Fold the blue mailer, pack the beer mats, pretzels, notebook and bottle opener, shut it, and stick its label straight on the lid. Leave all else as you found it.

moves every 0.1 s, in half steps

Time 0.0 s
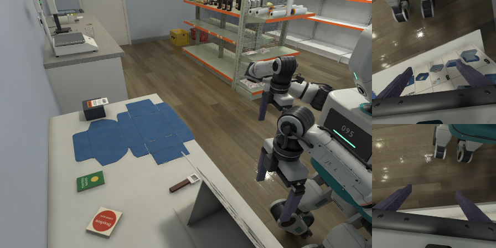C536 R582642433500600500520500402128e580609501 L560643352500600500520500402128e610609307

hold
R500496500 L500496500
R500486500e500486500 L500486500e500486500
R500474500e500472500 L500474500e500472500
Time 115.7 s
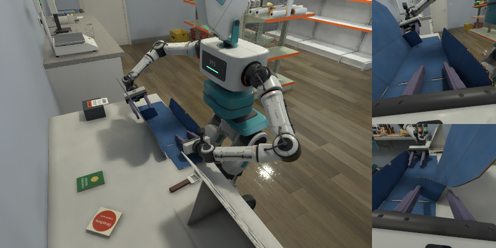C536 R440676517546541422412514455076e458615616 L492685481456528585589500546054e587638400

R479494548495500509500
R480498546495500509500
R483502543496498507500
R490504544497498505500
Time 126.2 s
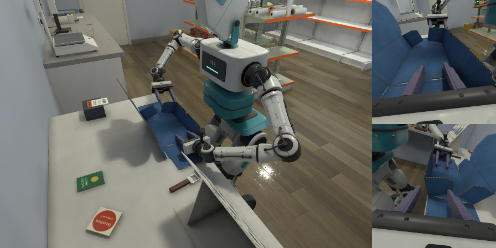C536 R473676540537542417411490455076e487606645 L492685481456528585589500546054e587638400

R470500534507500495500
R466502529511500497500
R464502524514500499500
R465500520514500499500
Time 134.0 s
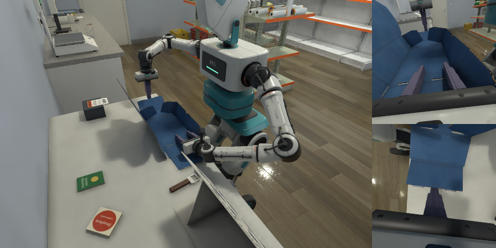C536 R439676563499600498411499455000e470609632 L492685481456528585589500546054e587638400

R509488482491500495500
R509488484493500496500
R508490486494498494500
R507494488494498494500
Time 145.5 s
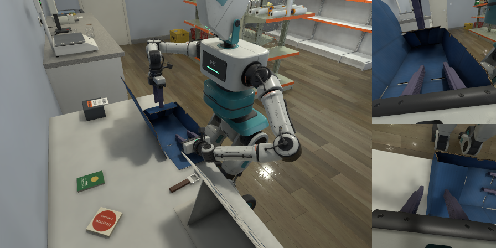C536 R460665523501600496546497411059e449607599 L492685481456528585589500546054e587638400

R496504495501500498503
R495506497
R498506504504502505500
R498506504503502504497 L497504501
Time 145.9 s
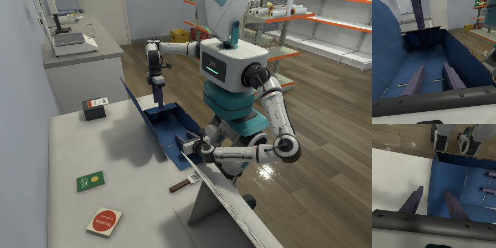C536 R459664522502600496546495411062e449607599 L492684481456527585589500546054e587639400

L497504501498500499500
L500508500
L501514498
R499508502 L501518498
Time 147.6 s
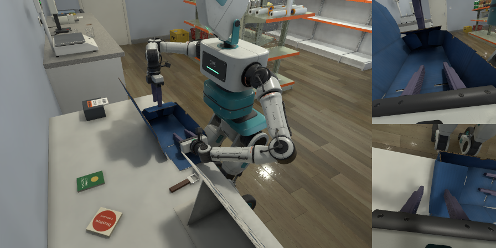C536 R458664525502600495547495412060e450607602 L488685485456525586589500546054e584642401

R473510522 L483528511
R471512521 L483528511
R469512520 L480530512
R471512521 L480530512
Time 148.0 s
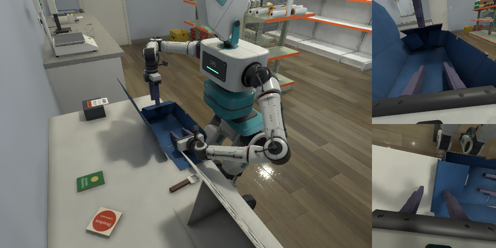C536 R454663529502600495548494412059e452607606 L484685488456525586589500546054e579644402

R471514521 L482530513
R470514518 L483532511
R473510517 L483532511
R473510517 L483532511
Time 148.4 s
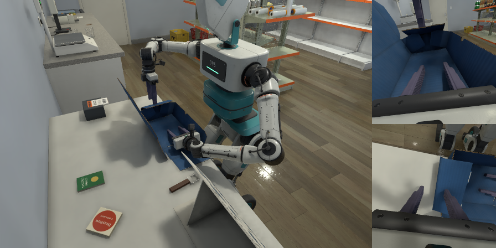C536 R449664533502600496547495412059e453608610 L480685492456524586589500546054e575646404

R475506516 L482532513
R476504514 L483532514
R477504513 L484534512
R478502511 L485534510
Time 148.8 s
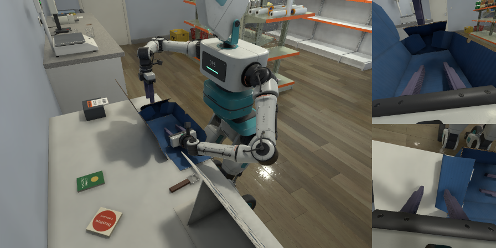C536 R445665536501600497547496412059e455608612 L476685496456524586589500546054e570647405

R482502508 L490534506
R486504509 L494534503
hold
R493504501 L500532496
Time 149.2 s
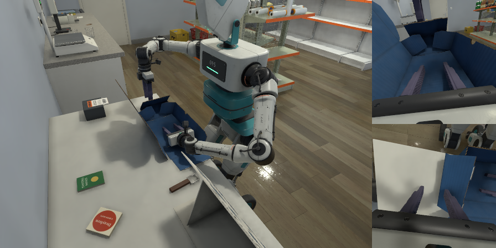C536 R443665538501600497546497411059e455608614 L474685498456524586589500546054e568648406

hold
hold
hold
R493500510502500501526
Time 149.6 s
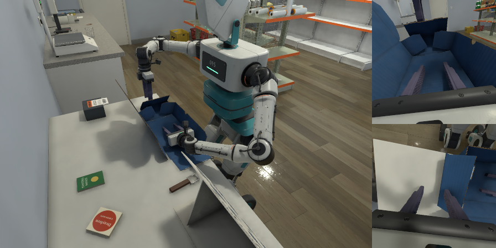C536 R443665538501600497546497412059e455608614 L474685498456524586589500546054e568648406

R486496522
R483490532504500502500
R484482534
R490474527504498500500
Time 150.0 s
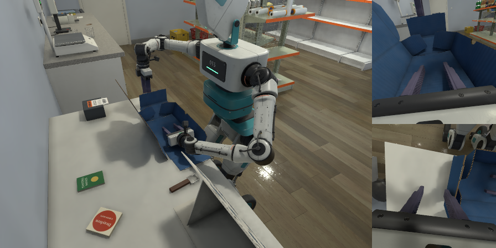C536 R440661545500600499547499412059e458607617 L474685498456524586589500546054e568648406

R496466516
R498456508
R498448504
R500452500e496478491 L503524495489498494500
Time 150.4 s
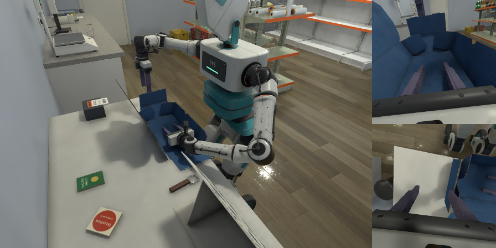C536 R440651547500600500547500412085e458604618 L474685498456525586589500546054e568648406

R502460496e496478491 L505514496488498493500
R508470489 L505498496486498492500
R518478475 L505482496486498492500
R524482460 L504470493488498493500e481438472
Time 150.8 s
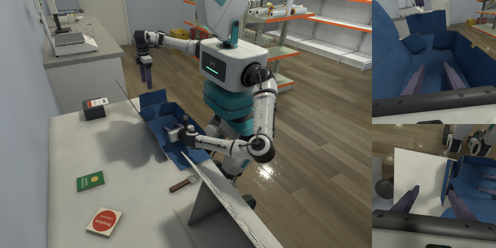C536 R443644543500600500547500412085e456600614 L475682497456534583588500547054e566640402

R531486451e482480458 L507474492489498494500e484438475
R533492447e484470457 L507482488489500494500e489448483
R533496447500500500500e483476455 L509486484489500494500
R531500451 L510490481491500495500
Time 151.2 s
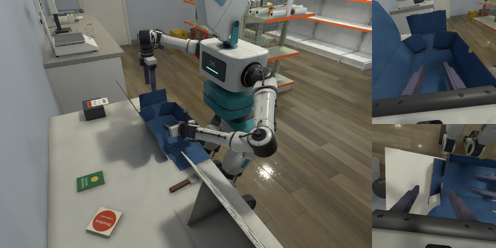C536 R450642531500600501547501412085e452595605 L476678494456543579588500548054e563628397

R530504453 L512492477491500495500
R530508453 L515494472490500493500
R532510454 L517496468489500494500
R532514454 L517496464491502495500
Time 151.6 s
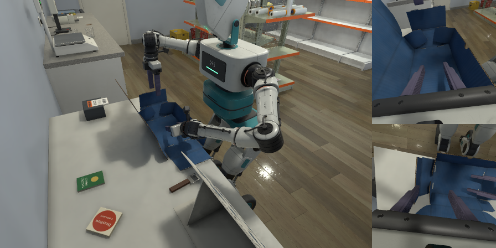C536 R457644521500600501547501412085e449594594 L480676487458550576588500548054e566621395

R529518454 L517496459491502495500
R526518460 L519496456491500495500
R526518464 L522498455492500493500
R524522468 L521496452491500495500
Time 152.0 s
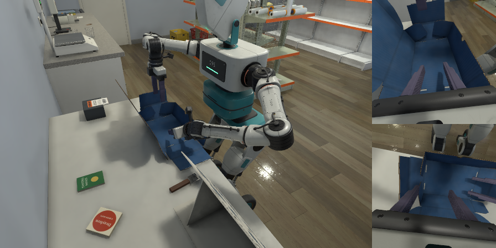C536 R463648512500600501547501412085e447595584 L484675477460557572588500548054e573617393

R520526472e498502474 L521498452491500495500
R514532478 L519498460493500496500
R510538481 L515498472e519486499
R509546484 L508500486e507488499
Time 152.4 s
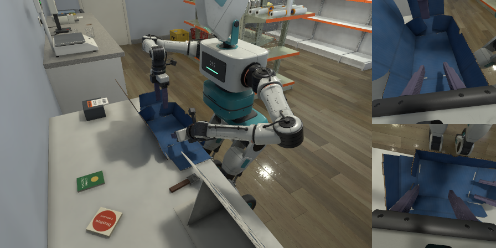C536 R466656507500600501547500412085e446597579 L488675469461560570588500548054e580614392

R508552486 L500502496498500499500e500498500
R507556490
R506556494
R504552493
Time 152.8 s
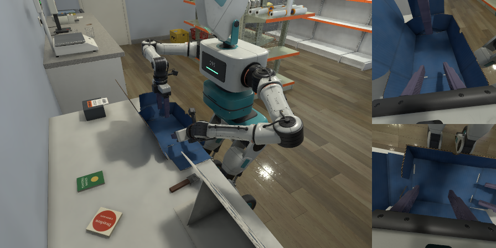C536 R467668505500600501547500412085e446603577 L488675469462561569588500548054e580613392

R504548493
R503550495
R503552499
R501548498
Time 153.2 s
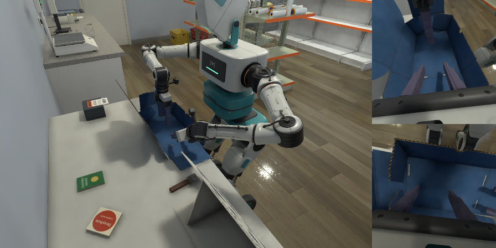C536 R468679504500600501547500412085e446608576 L488675469462561569588500548054e580613392

R502544496
R502534496
R501524498
R501512498
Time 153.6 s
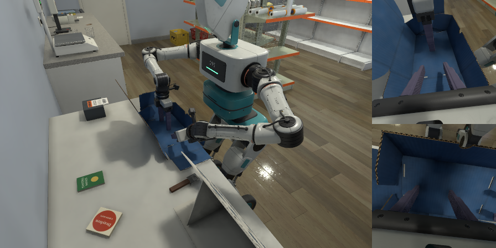C536 R468686503500600500547500412085e446612575 L488675469462561569588500548054e580613392

hold
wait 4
R501498503
hold
hold
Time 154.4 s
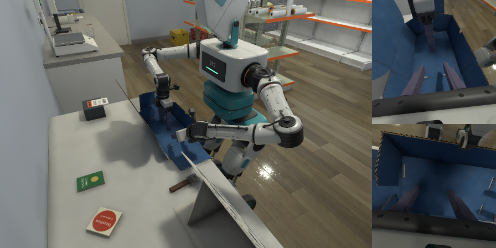C536 R469686504500600500547500412085e446613575 L488675469462561569588500548054e580613392

hold
R500508500
R500520500
R500524500
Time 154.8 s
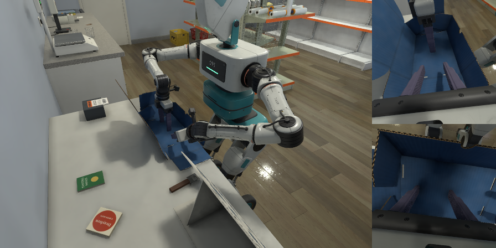C536 R469687504500600500547500412085e446614575 L488675469462561569588500548054e580613392

R500520500
R500522500
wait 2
R499520502
R494520506
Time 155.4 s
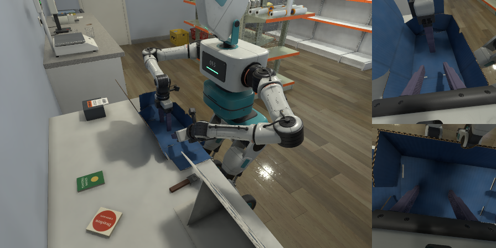C536 R469687504500600500547500412085e446614575 L488675469462561569588500548054e580613392

R488518509
R479518518
R472518526
R470518530
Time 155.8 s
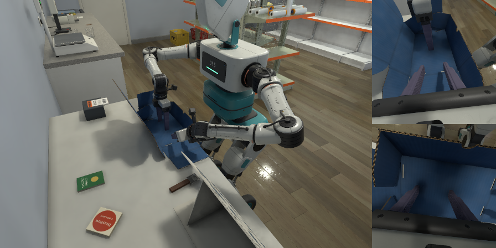C536 R465687506500600500548500412085e446613578 L488675469462561569588500548054e580613392

R470518531
R470518531
R470518531
R469518533
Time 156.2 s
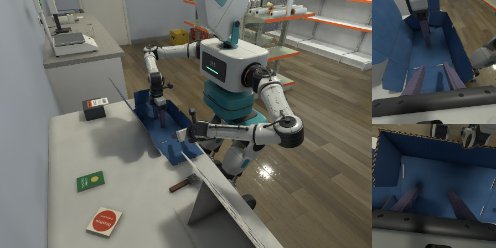C536 R459687512500600500548500412085e446613585 L488675469462561570588500548054e580613392

R469518533
R470518530
R474518527
R478518524
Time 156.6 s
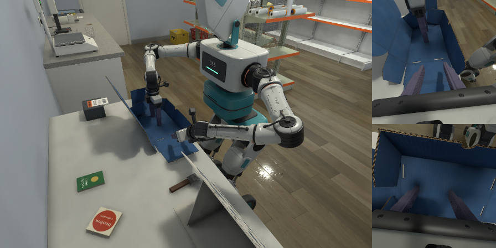C536 R454687517500600500548500412085e447612591 L488675469462561570588500548054e580613392

R482518520
R488518514
hold
hold
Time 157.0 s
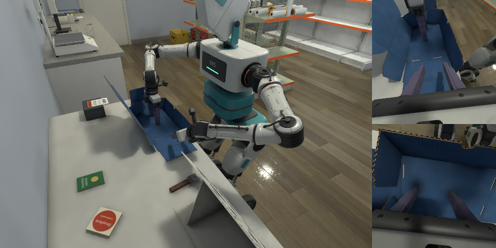C536 R452687518500600500548500412085e448612593 L488675469462561570588500548054e580613392

hold
L499500493496500498522
L498500483491498495500
L494502477487496491500
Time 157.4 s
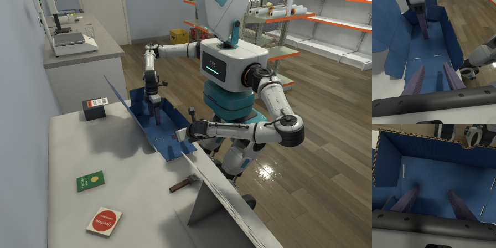C536 R452687518500600500548500412085e448612593 L488675466462565566587500549056e580612392

L489502474483494489500
R496520507 L481504467482494491500
L473506461484494491500
L462508457487494491500
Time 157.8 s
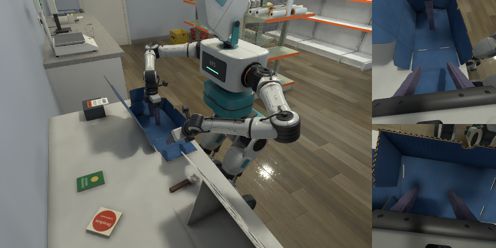C536 R452687518500600500548500412085e448612593 L484676459465575556585500553076e576608392

L452508454489494492500
L445510454489492492500
L440510456489492494500e448488508
L439506461496494495500
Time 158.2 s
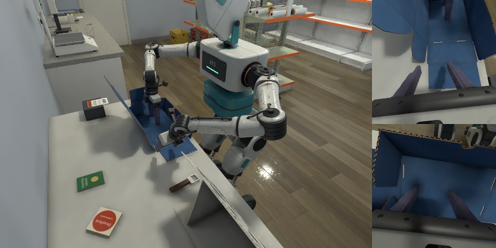C536 R452687518500600500548500412085e448612593 L471677449466580549582500557076e565607394

L442504464500494496500
L444506465503494495500
L441504466505494496500
L439506470506494497500
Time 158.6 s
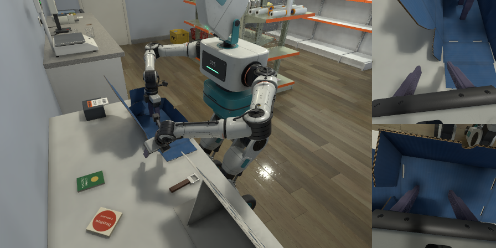C536 R452687518500600500548500412085e448612593 L459678441467580550579494560076e555609396

L441506475506494497500
L447510492504494497500
L451510507503496499500
L457510517
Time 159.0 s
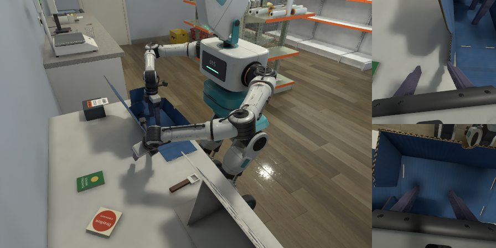C536 R452687518500600500547500412085e448612593 L448680440468579552578490562076e544612401

L465508520500498500500
L476506519e481496510
L491504513500498500500
hold
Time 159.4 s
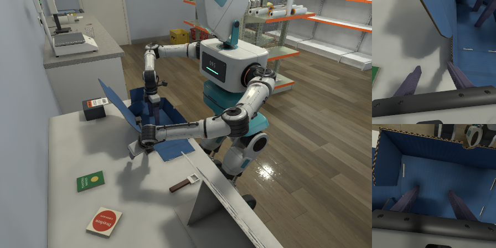C536 R452687518500600500546500411084e448612593 L444680443468579552577490563076e539612404

R503518504 L499500497
hold
hold
L498502499
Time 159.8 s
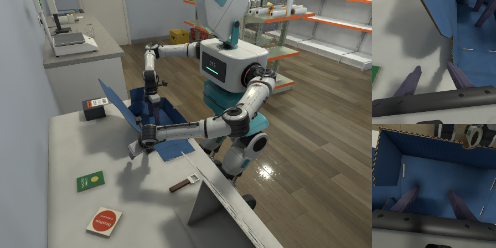C536 R452687518500600500546500411084e448612593 L444680443467579552577490563076e540612404

L498504499
hold
hold
hold
L504500505502500501500
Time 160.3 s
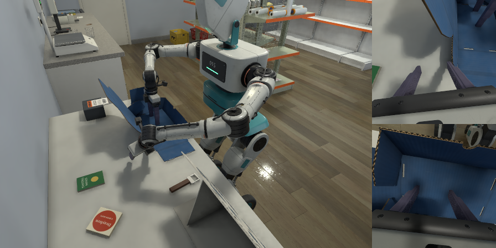C536 R452687518500600500546500411084e448612593 L444681443467579552577490563076e540612404

L511498508
L519498510504502502500
L523496512506502501500
L525494513508502502500
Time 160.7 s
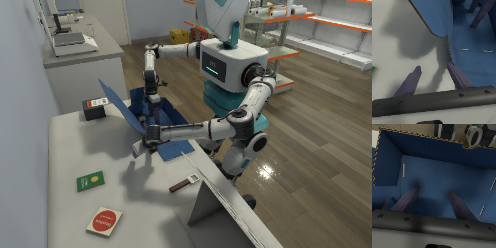C536 R452687518500600500546500411084e448612593 L448680445467577555578489562076e544612401

L524492515507502504500
L525494518507502504500
L523496517508502502500
L519496519508504502500
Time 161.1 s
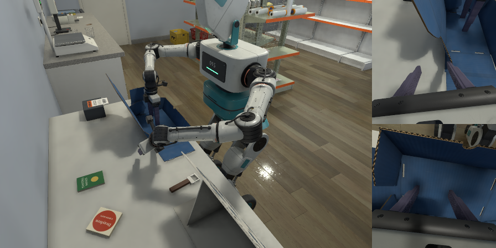C536 R452687518500600500546500411084e448612593 L454678448465573559579488561076e550614399

L516494525510506503500
L513496530511506506500
L511498531511504506500
L509498530512504504500
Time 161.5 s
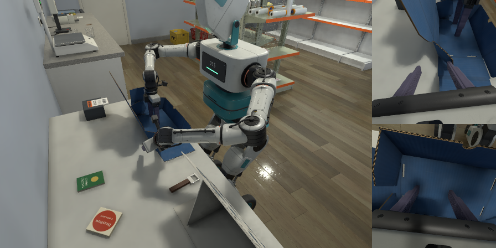C536 R452687518500600500546500411084e448612593 L457677454465567565581487557076e553617398

R503520504 L506496531512504504500
L505498532512504504500
L501498532512504504500
L495500534510504503500e490512506
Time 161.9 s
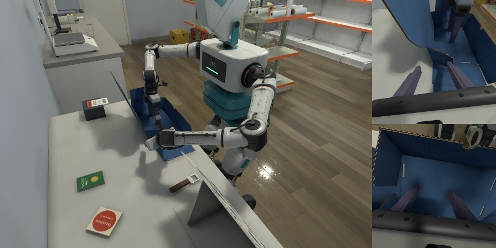C536 R452687518500600500547500411084e448612593 L458676461464560572583485553076e554620398

L489500533510504503500e486512509
L487502529510504503500e485516510
L485504528512502504500e484520512
L483506527510502503500
